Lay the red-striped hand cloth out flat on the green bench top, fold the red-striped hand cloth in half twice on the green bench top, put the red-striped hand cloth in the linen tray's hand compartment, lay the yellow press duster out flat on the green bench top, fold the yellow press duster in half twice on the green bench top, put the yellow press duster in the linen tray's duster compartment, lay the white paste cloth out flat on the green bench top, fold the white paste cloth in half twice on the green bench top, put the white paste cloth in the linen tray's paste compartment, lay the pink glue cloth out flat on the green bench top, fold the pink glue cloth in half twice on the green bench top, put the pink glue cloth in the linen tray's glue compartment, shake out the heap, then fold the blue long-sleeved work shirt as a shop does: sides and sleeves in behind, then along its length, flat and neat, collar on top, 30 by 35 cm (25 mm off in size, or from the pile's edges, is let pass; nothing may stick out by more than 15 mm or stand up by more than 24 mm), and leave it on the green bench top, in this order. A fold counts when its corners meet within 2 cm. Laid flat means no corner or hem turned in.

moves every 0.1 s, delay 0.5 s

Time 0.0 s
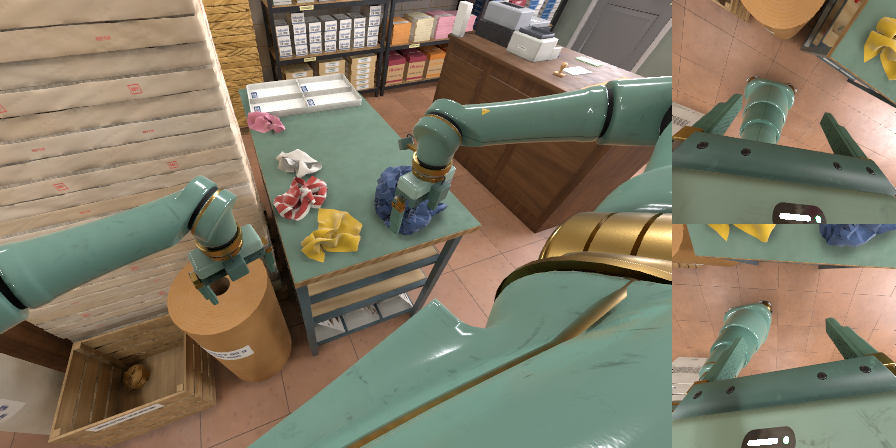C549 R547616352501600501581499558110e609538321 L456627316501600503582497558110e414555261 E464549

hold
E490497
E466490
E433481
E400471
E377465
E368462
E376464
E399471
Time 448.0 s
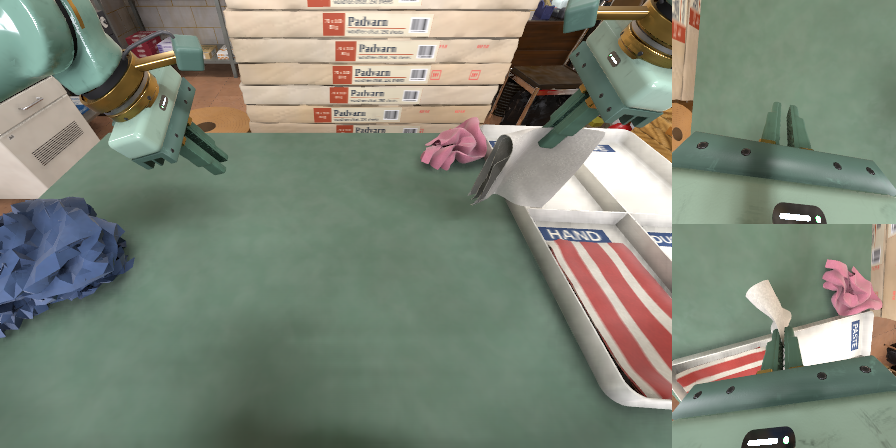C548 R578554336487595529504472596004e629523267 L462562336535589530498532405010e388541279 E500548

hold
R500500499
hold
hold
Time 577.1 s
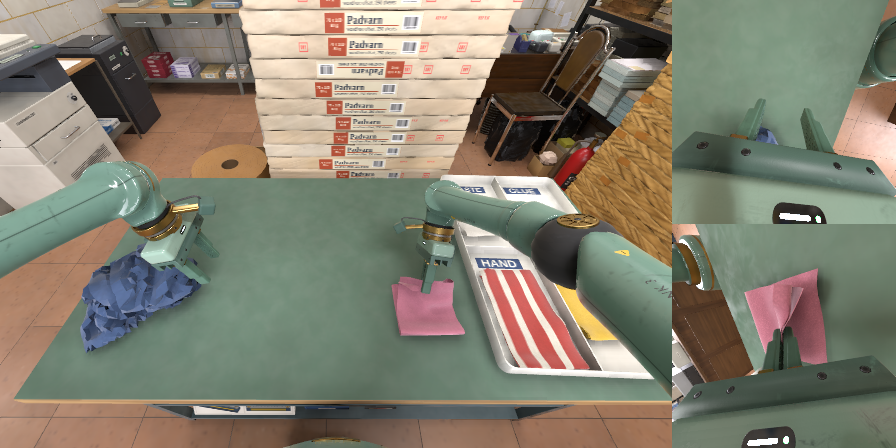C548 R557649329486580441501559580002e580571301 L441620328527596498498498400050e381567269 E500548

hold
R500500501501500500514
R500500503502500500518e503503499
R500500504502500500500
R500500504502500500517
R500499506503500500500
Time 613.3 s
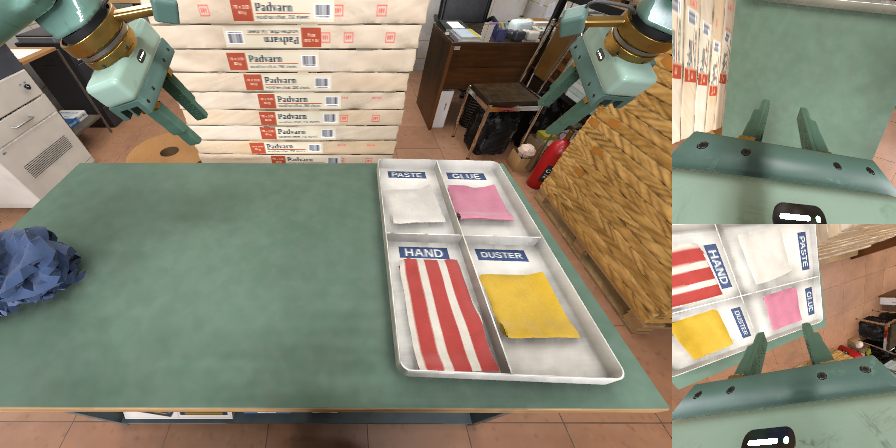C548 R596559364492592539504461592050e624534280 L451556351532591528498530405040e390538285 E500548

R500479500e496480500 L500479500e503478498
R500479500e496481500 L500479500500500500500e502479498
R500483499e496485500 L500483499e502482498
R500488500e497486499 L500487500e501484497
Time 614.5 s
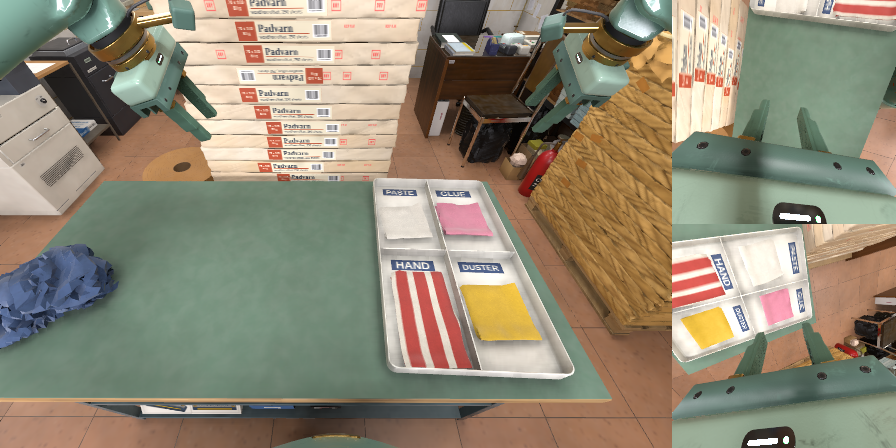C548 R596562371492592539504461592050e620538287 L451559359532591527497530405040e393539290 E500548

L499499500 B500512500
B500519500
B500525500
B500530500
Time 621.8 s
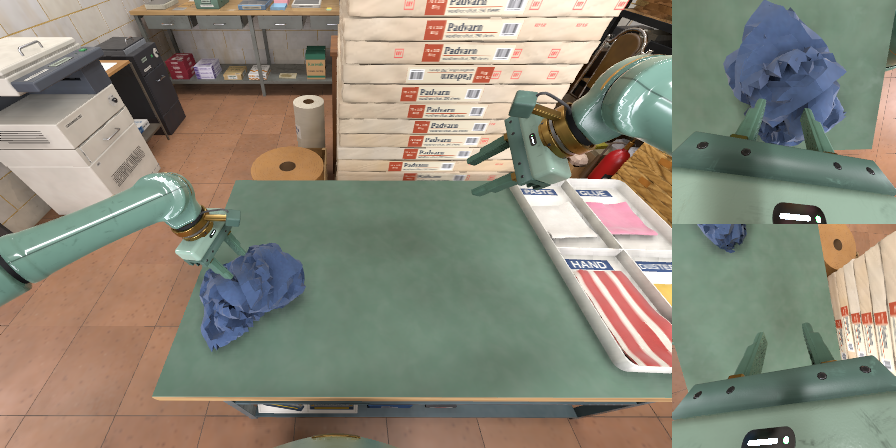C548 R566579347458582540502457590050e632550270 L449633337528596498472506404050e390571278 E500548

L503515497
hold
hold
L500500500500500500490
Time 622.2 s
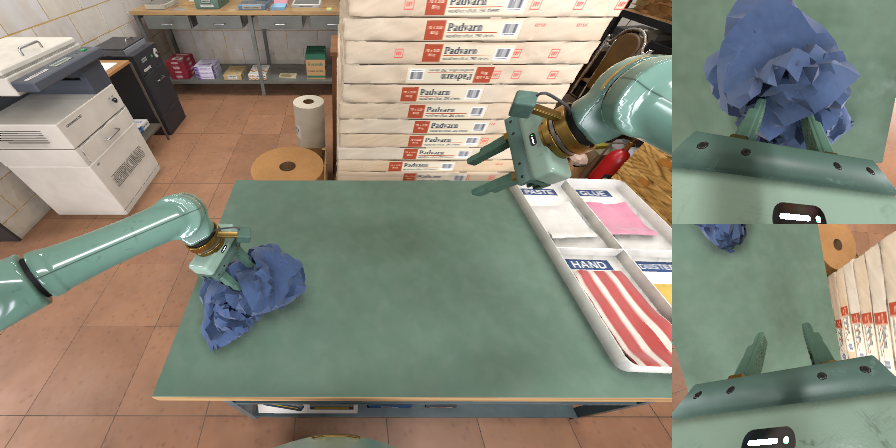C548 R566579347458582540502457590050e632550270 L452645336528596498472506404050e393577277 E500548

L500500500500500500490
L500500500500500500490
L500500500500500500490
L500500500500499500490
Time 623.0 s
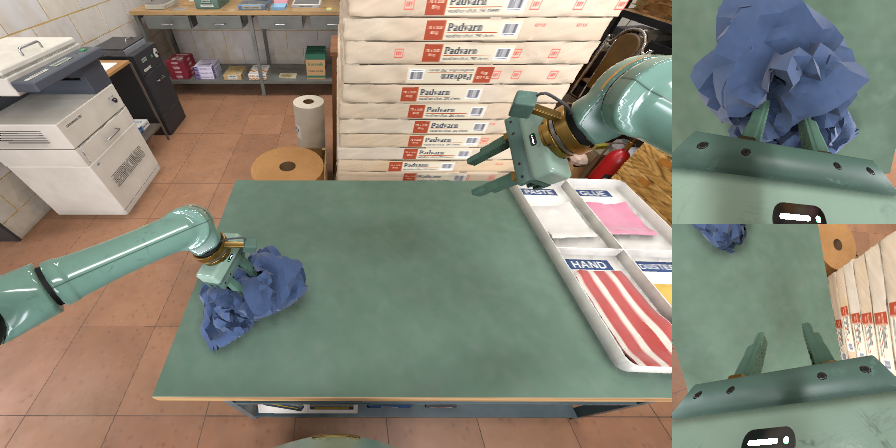C548 R566579347458582540502457590050e632550270 L453649335528596498472507404030e394579277 E500548

L500500500500500500494
L500500500500500500494
hold
hold
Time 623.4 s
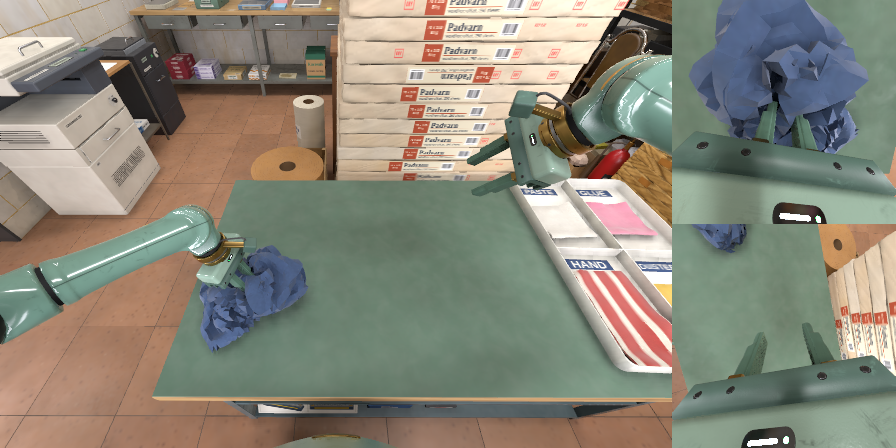C548 R566579347458582540502457590050e632550270 L453649335528596498472507404011e394579277 E500548

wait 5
L500497500501500500500
L503484501503499499500
L505469502504499498500
L506462502505499498500
L506461502506499497500
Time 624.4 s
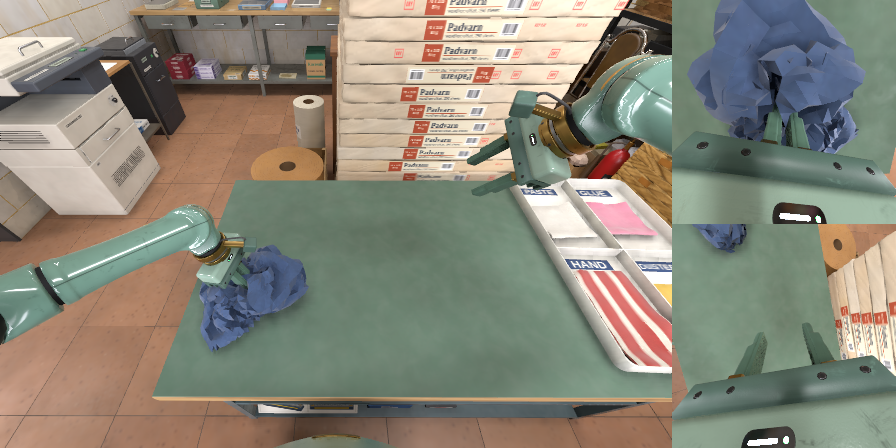C548 R566579347458582540502457590050e632550270 L453649335528596498472506404008e394579277 E500548

L506461502506499497500
L506460502505499497500
L506459502505499497500
L506460502505499497500
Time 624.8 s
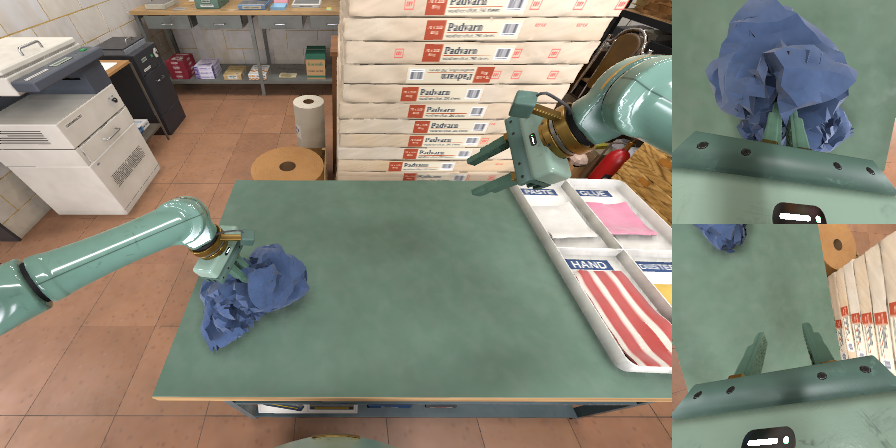C548 R566579347458582540502457590050e632550270 L454640336530595503473511404008e392577276 E500548

L506461502505499497500
L507461501505499497500
L507461501506499497500
L507461501506499497500
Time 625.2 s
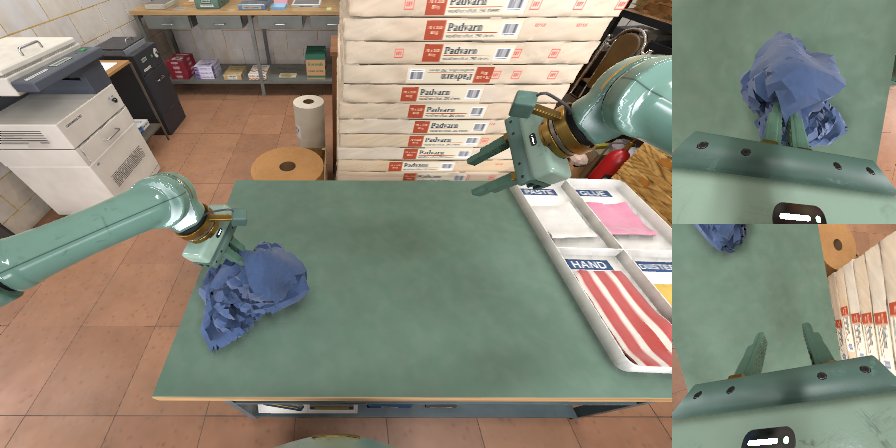C548 R566579347458582540502457590050e632550270 L457623337533594511476520405008e388571275 E500548

L506460501505499497500
L505459502505499497500
L505459502505499497500
L506459502506499497500
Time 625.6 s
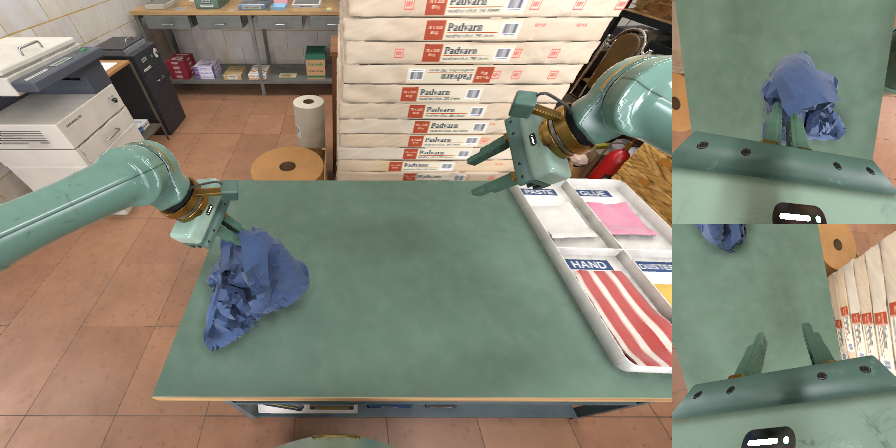C548 R566579347458582539502457590050e632550270 L459606337537591519478528407008e385565276 E500548

L508455503508499497500
L512451505510500496500
L514449506512500496500
L514450505512499496500
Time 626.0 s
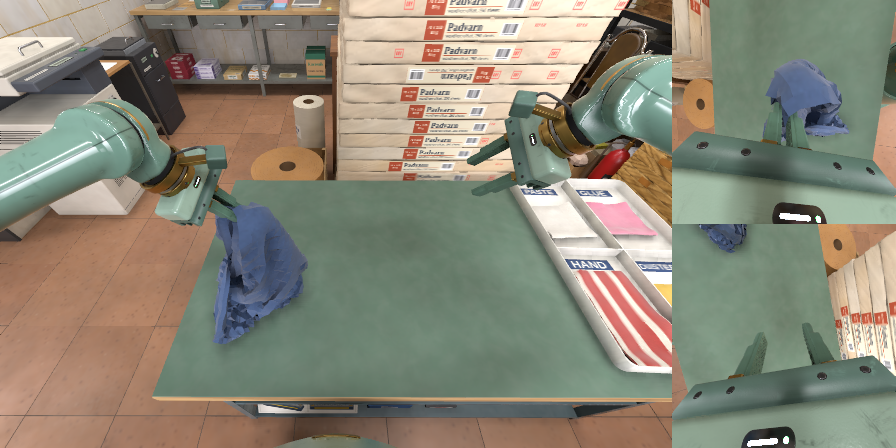C548 R566579347458582540502457590050e632550270 L462589338540588527481537409008e384559277 E500548

L513450504512499496500
L513450504512499496500
L514449505512499496500
L516448505512499496500
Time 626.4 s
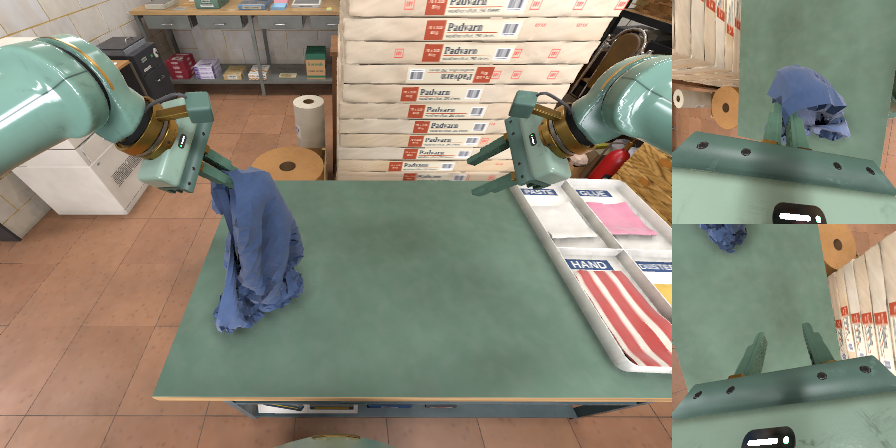C548 R566579347458582540502457590050e632550270 L466570340543582538484548414008e384552279 E500548

L515448505512499496500
L514449504512499496500
L513449505512499496500
L512448506512499496500
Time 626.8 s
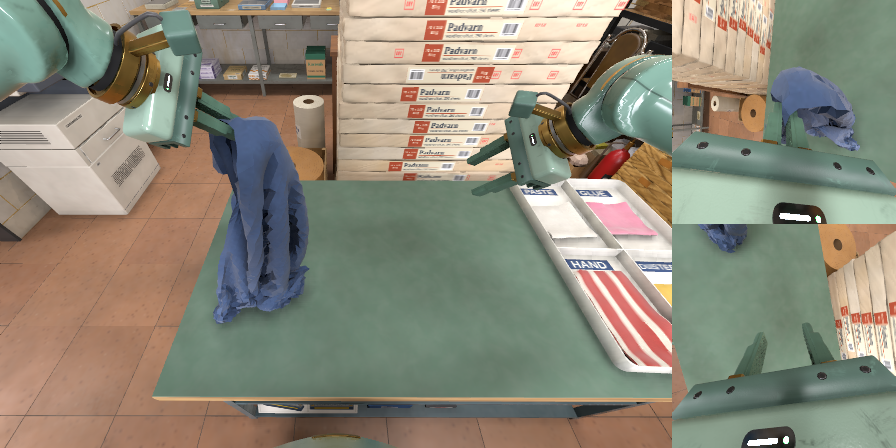C548 R566579347458582540502457590050e632550270 L471548342547572552488563423007e387545284 E500548

L512447505512499496500
L512447504512499496500
L511447503513500497500
L510447502512502498500
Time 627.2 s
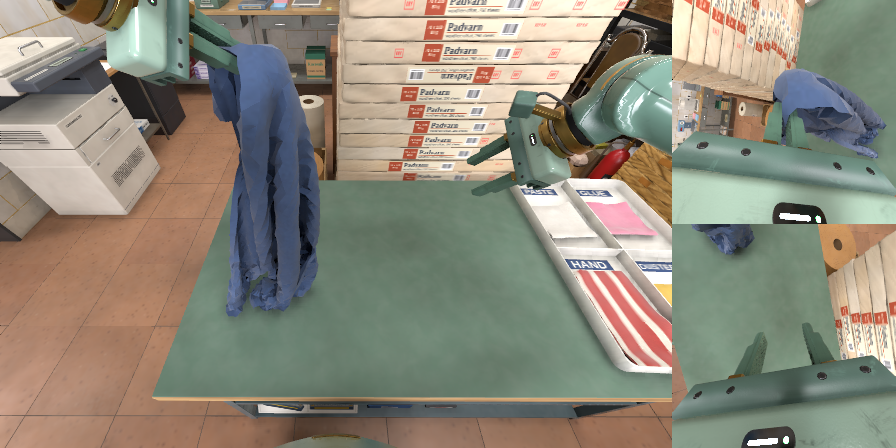C548 R566579347458582540502457590050e632550270 L478524345549558565493577436007e393535290 E500548

L509447502512502499500
L509446501512502499500e520482507
L509446500512502498500
L509448500512501498500
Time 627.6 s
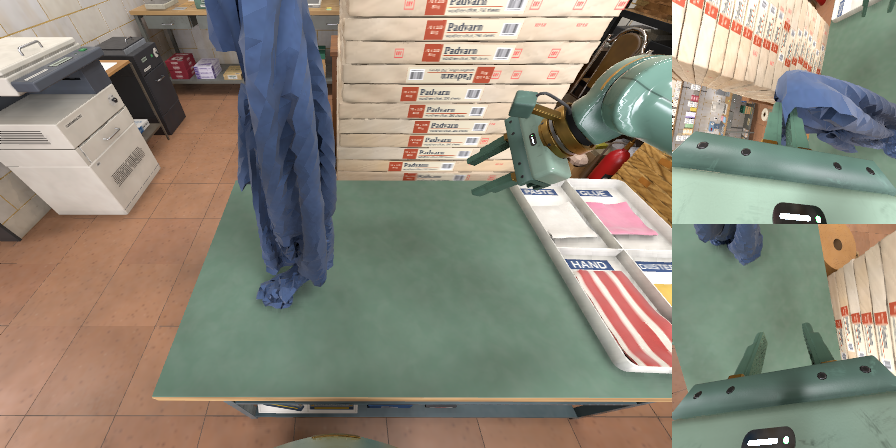C548 R566579347458582540502457590050e632550270 L482504346551546573497585448007e398528293 E500548

L509448500512501499500
L509447500512502499500
L510446501512502499500
L511446501512502498500
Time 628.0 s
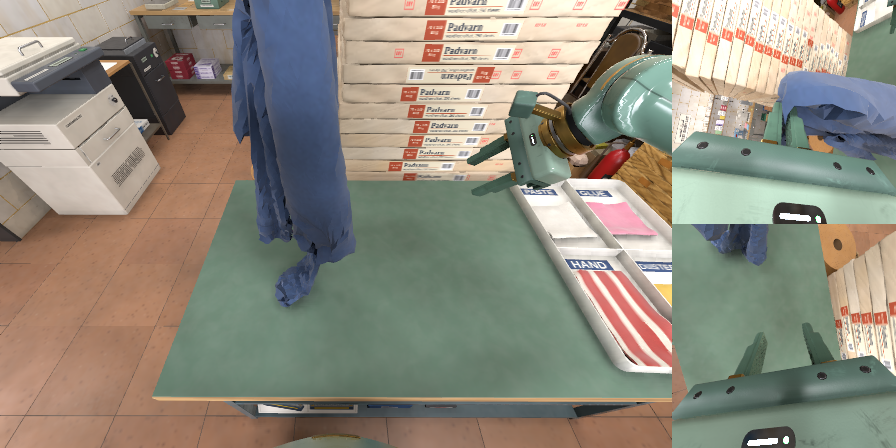C548 R566579347458582540502457590050e632550270 L486482347554533577496593463007e406519296 E500548

L510446501513502498500
L508450500512501499500
L504468499508500499500
L501488499
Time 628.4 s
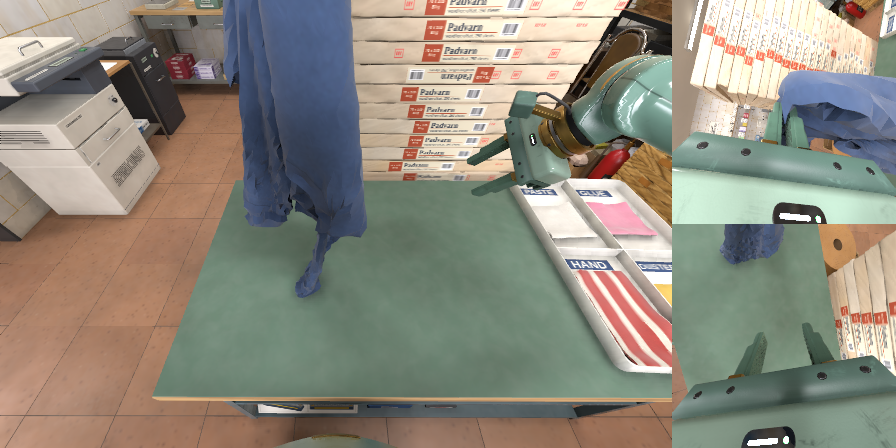C548 R566579347458582540502457590050e632550270 L491457348556519580496598480007e418507297 E500548

L499498500
hold
hold
hold
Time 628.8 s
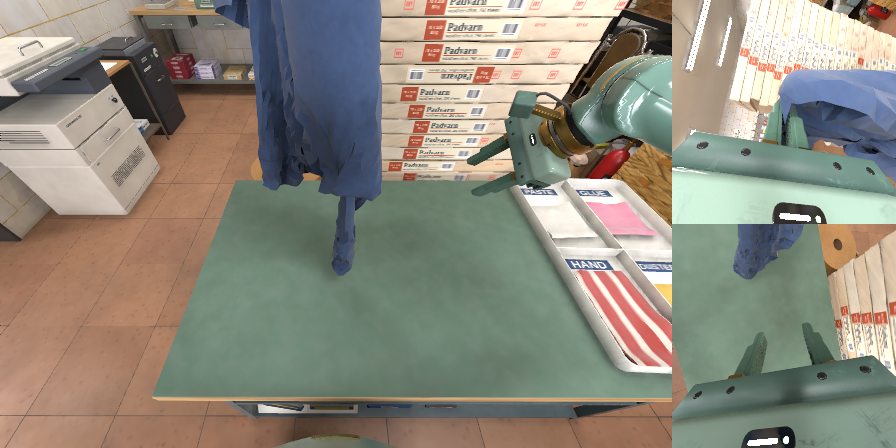C548 R566579347458582540502457590050e632551270 L495438348558507581496600494007e426499295 E500548

hold
hold
hold
E500490
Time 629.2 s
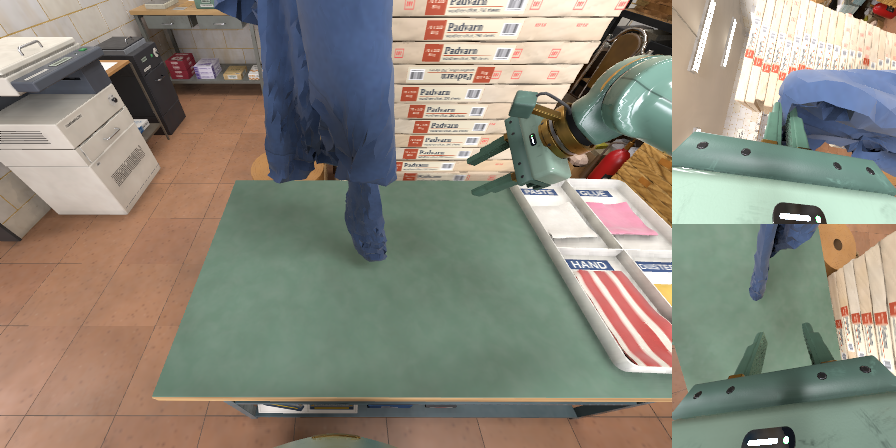C548 R566579347458582539502457590050e632550270 L495437348558506581497600495007e426499295 E500548

E500465
E500434
E500412
E500410
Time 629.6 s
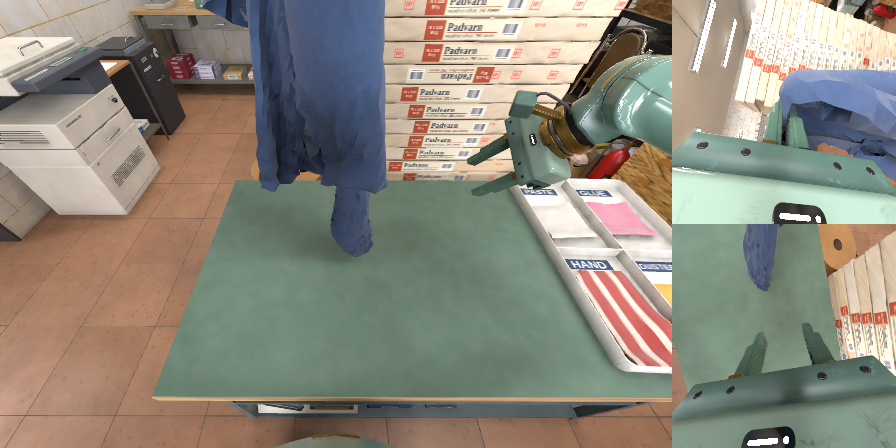C548 R566579347458582540502457590050e632550270 L495437348558506581497600495007e426499295 E500548

E500432
hold
hold
hold
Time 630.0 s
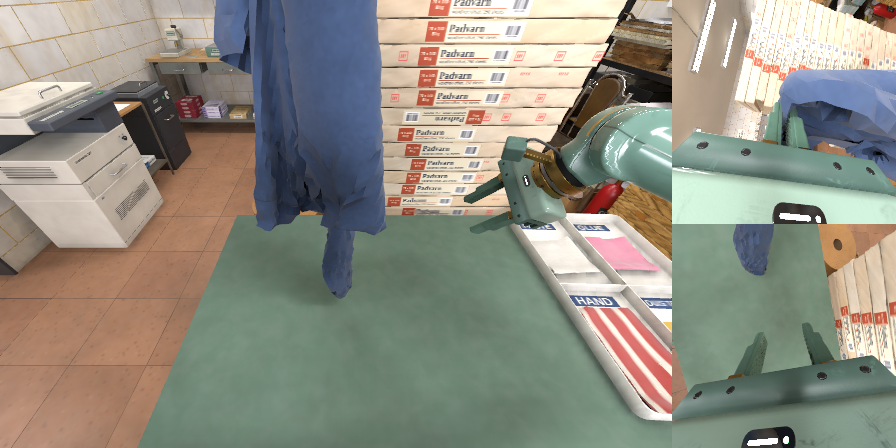C536 R566583345458582539501457590050e632555268 L494442346558506581497600495007e426504293 E500536

hold
hold
hold
hold
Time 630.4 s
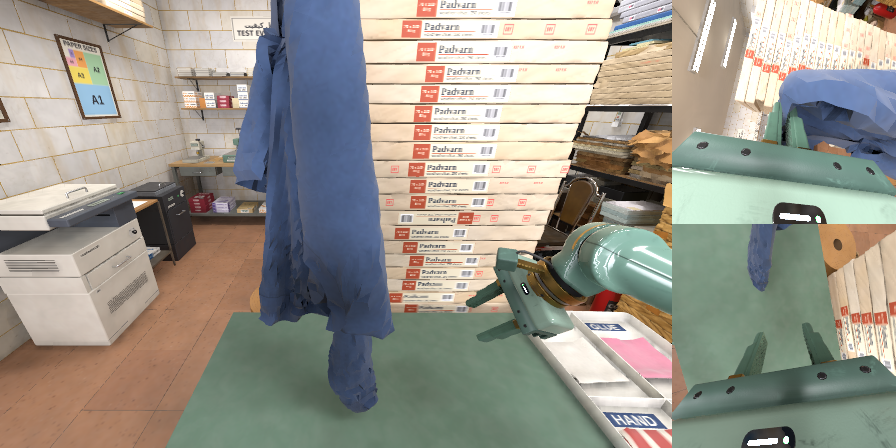C522 R566589344458582539501457590050e632560268 L494447345558506581497600495007e426509292 E500522

hold
hold
hold
hold
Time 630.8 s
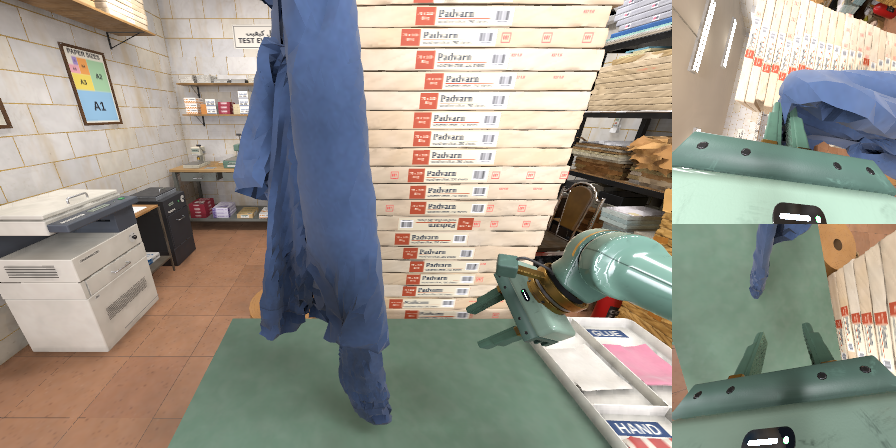C522 R566589344458582539501457590050e632561268 L494447345558506581497600495007e426509292 E500522

hold
hold
hold
hold
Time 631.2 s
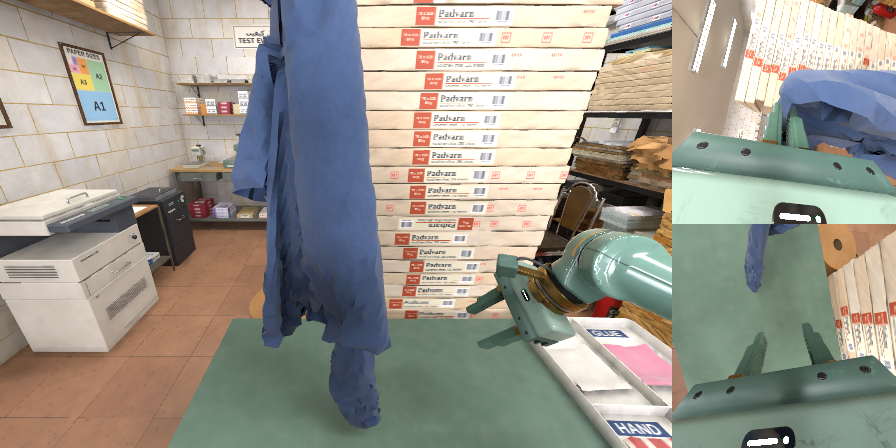C522 R566589344458582539501457590050e632561268 L494447345558506581497600495007e426509292 E500522

hold
hold
hold
hold
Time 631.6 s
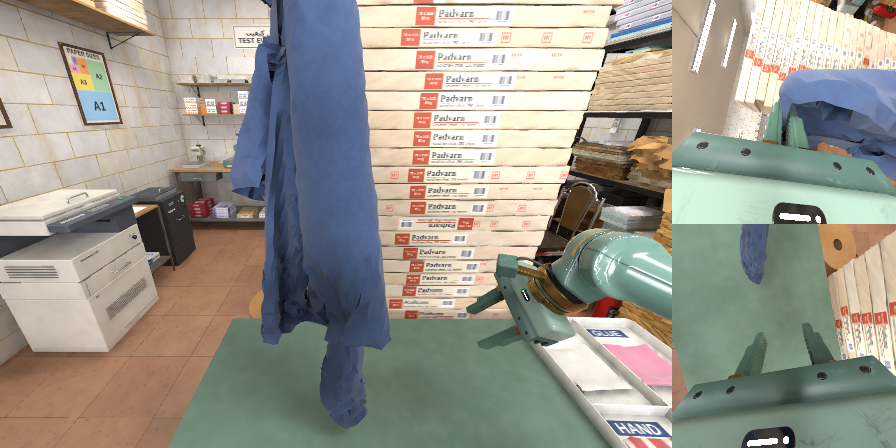C522 R566589344458582539501457590050e632561268 L494447345558506581497600495007e426509292 E500522

hold
hold
hold
hold
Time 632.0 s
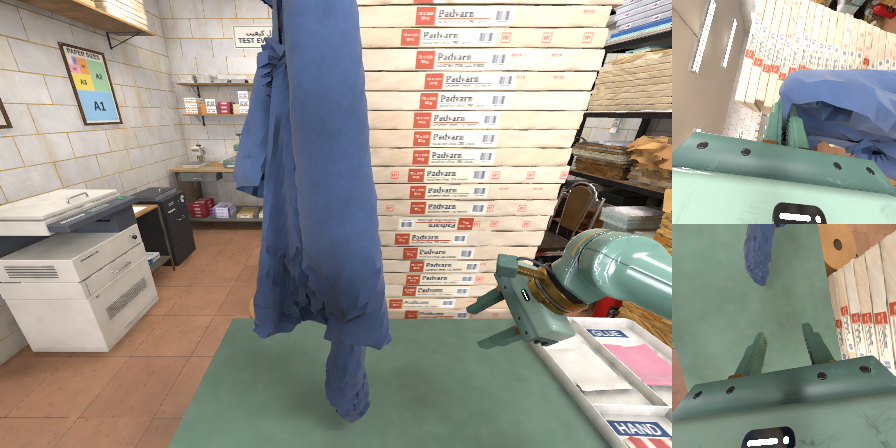C522 R566589344458582539501457590050e632561268 L494447345558506581497600495007e426509292 E500522

hold
hold
hold
hold
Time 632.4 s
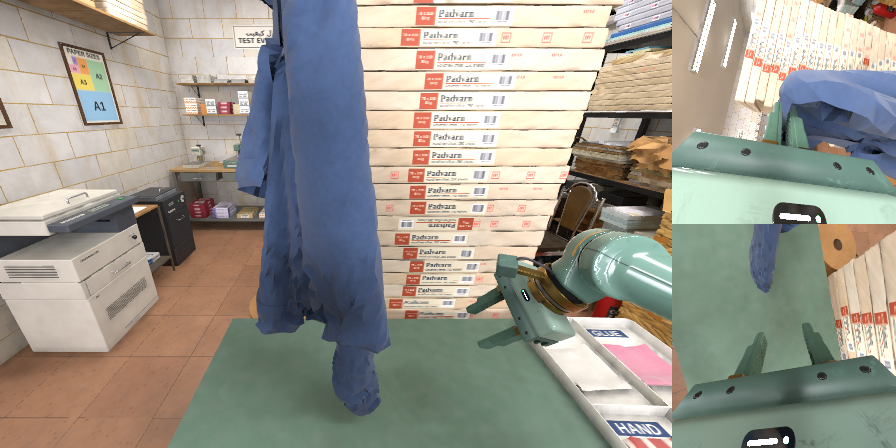C522 R566589344458582539501457590050e632561268 L494447345558506581497600495007e426509292 E500522

hold
hold
hold
hold
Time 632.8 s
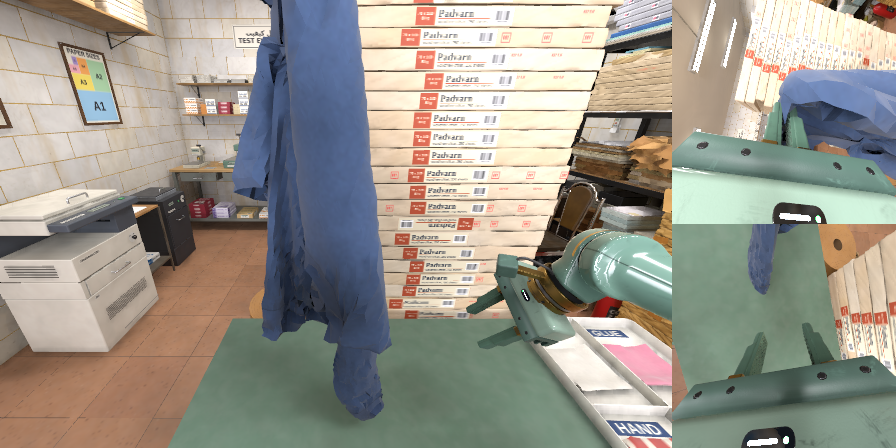C522 R566589344458582539501457590050e632561268 L494447345558506581497600495007e426509292 E500522

hold
hold
hold
hold
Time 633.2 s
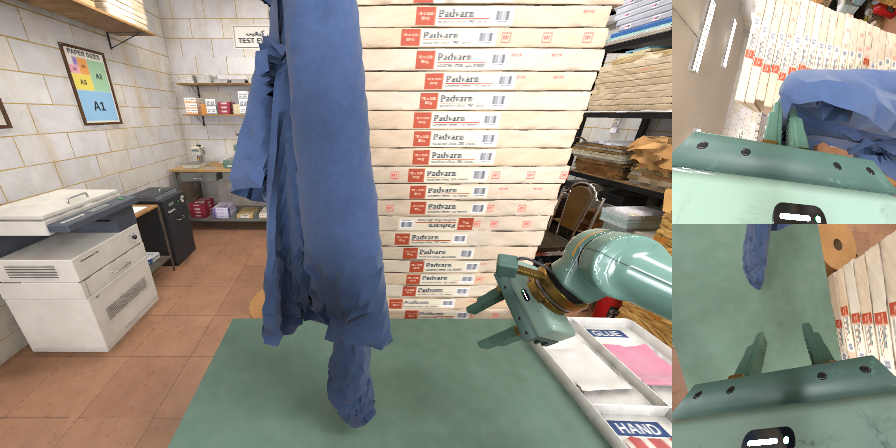C522 R566589344458582539501457590050e632561268 L494447345558506581497600495007e426509292 E500522

hold
hold
hold
hold
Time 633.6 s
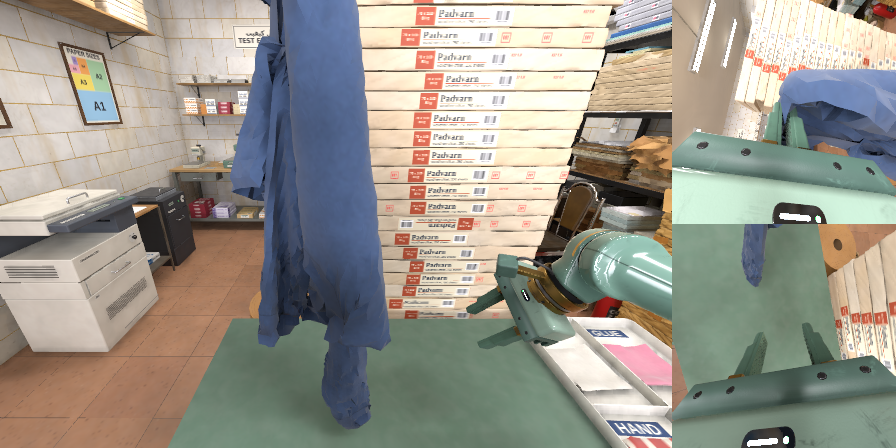C522 R566589344458582539501457590050e632561268 L494447345558506581497600495007e426509292 E500522

hold
hold
hold
hold
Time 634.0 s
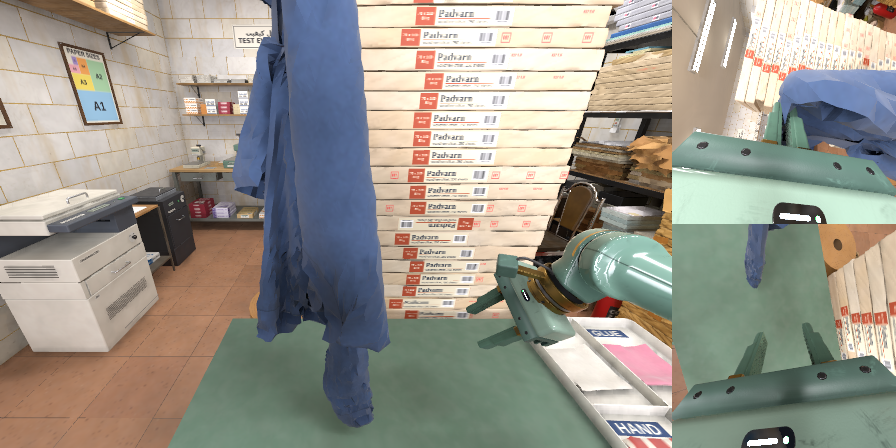C522 R566589344458582539501457590050e632561268 L494447345558506581497600495007e426509292 E500522

hold
hold
hold
hold
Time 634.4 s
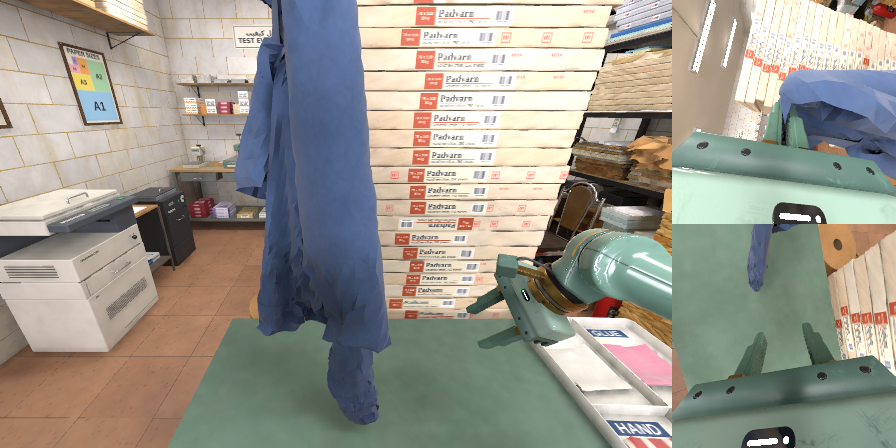C522 R566589344458582539501457590050e632561268 L494447345558506581497600495007e426509292 E500522

E500493
E500472
E500443
E500422
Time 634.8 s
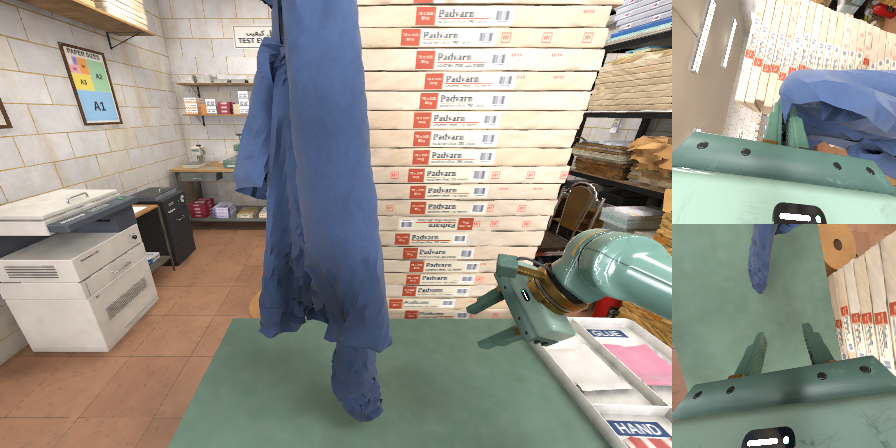C522 R566589344458582539501457590050e632561268 L494447345558506581497600495007e426509292 E500522

E500421
E500443
hold
hold
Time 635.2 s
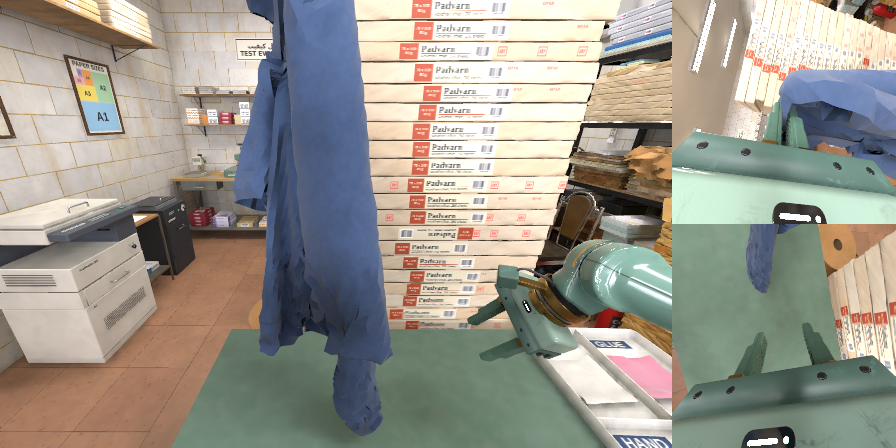C519 R566590344458582539501457590050e632562268 L494449345558506581497600495007e426511292 E500519

hold
hold
hold
hold
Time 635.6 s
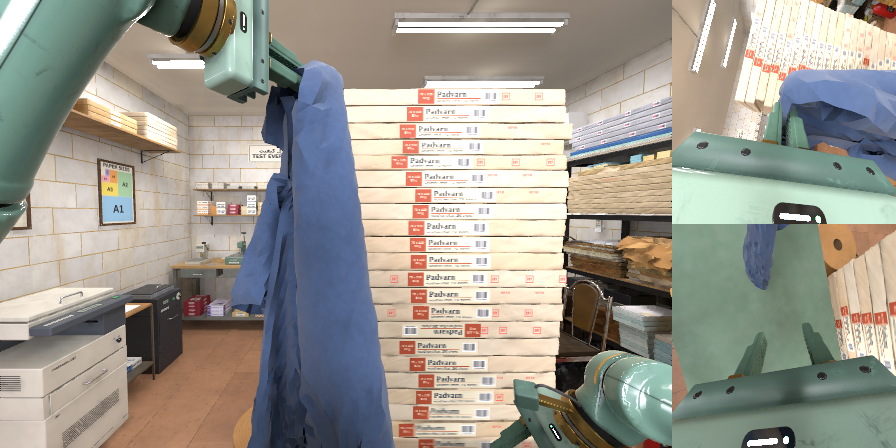C502 R566597345458582539501457590050e632569269 L494456346558506581497600495007e426517293 E500501

hold
hold
hold
hold
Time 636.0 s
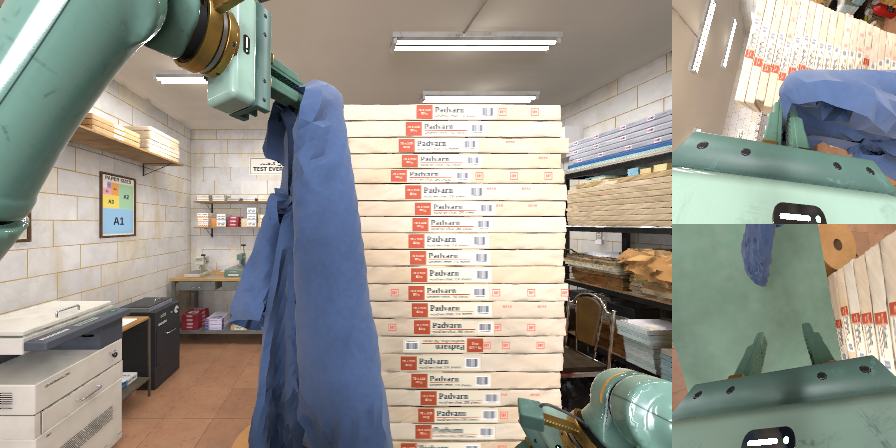C500 R566598345458582539501457590050e632569269 L494456346558506581497600495007e426518293 E500500

hold
hold
hold
hold
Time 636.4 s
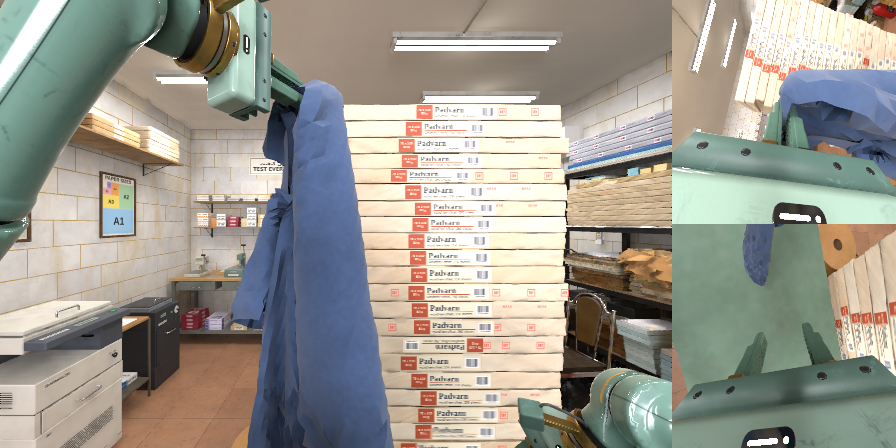C500 R566598345458582539501457590050e632569269 L494456346558506581497600495007e426518293 E500500

hold
hold
hold
hold
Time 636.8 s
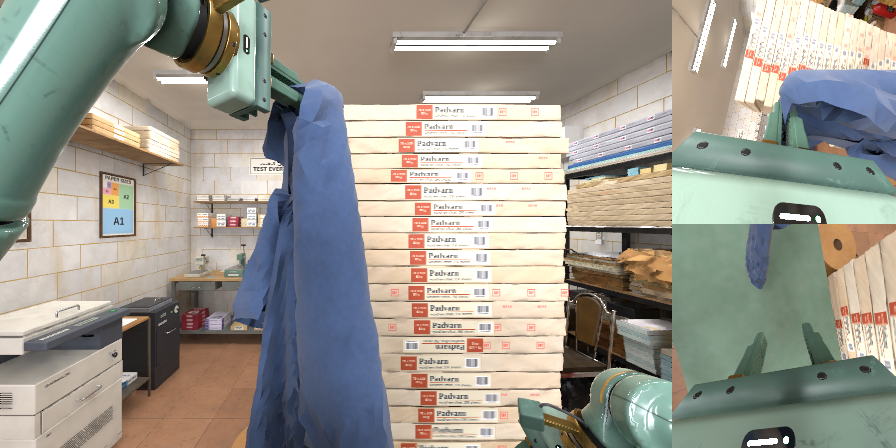C500 R566598345458582539501457590050e632569269 L494456346558506581497600495007e426518293 E500500

hold
hold
hold
L500480499502501500500
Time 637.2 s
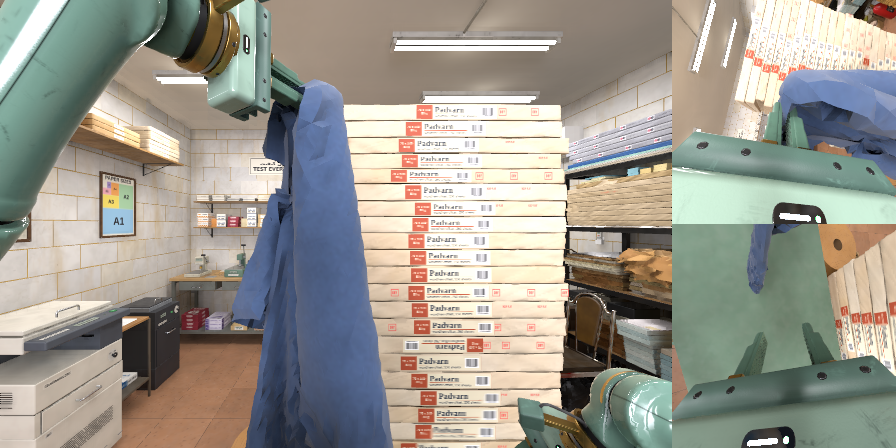C500 R566598345458582539501457590050e632569269 L494456346558506581497600495007e426518293 E500500

L500460499
L501451497503500499500
L500454497503499499500
L499470498
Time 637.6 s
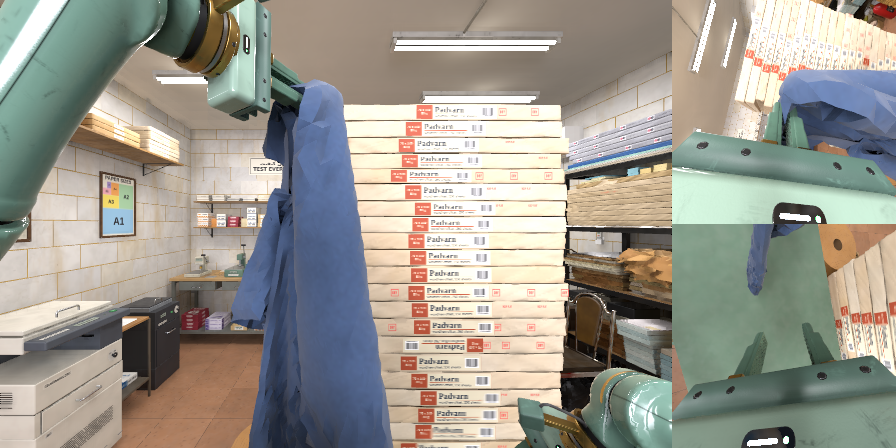C500 R566598345458582539501457590050e632569269 L494456346558506581497600495007e426518293 E500500

hold
L498497500
hold
hold
